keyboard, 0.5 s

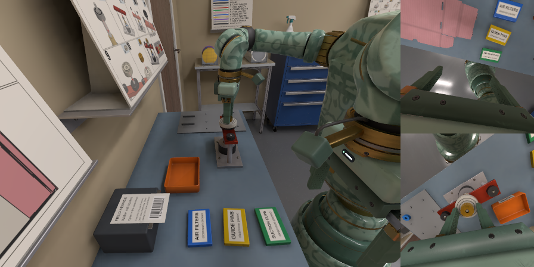R 80 288 564, -1 100 0, -30 0 -95, 40. L 183 246 167, 0 100 0, -1 0 100, 110. Base. Camera 434, -2 53 85, 100 4 0

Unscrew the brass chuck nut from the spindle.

R> w1 e64
